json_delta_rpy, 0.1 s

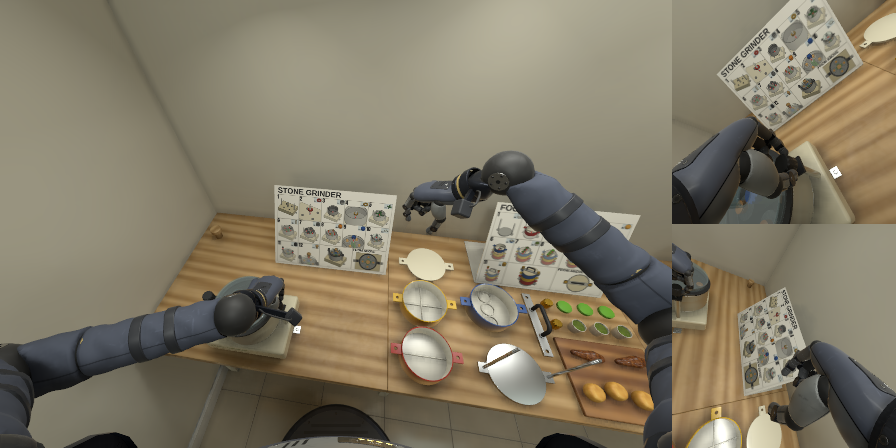R 531 -199 377, 0 0 -100, 70 71 0, 27, tips 14 18 124, 15 75 126, 6 44 74, -10 40 66, -22 39 60. L 407 152 191, 1 0 -100, -99 14 -1, 11, tips 16 -29 125, 15 -66 125, 7 -44 66, -10 -42 59, -22 -41 53. Base. Head 0 49. Camera 128 0 830, 66 0 -75, 0 -100 0

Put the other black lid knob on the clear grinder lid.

{"left": {"position": {"x": 0.1, "y": 0.0, "z": -0.4}, "grip": 0.00}}
